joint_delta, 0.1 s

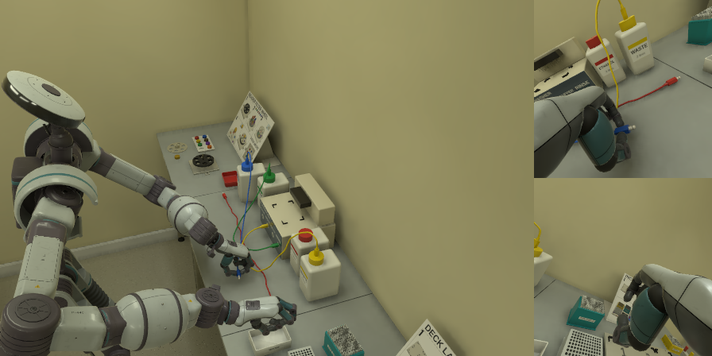R joints 70 101 -82 116 -4 -29 101, 591 -645 243, 52 -14 -84, 82 -22 54, 16, tips 24 33 133, 26 84 135, 8 54 93. L joints 54 11 -72 103 10 -90 78, 576 -198 32, 0 -12 -99, -100 -3 1, 2, tips 24 -41 133, 27 -72 135, 9 -56 79. Torso joints 549. Base. Camera 250 -1488 1394, 27 78 -56, 95 -33 0

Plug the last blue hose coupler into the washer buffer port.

R499499499499500500500499t500500500i499500500m500499500 L508485531512503415551498t503483491i503517491m500500500 B500500500
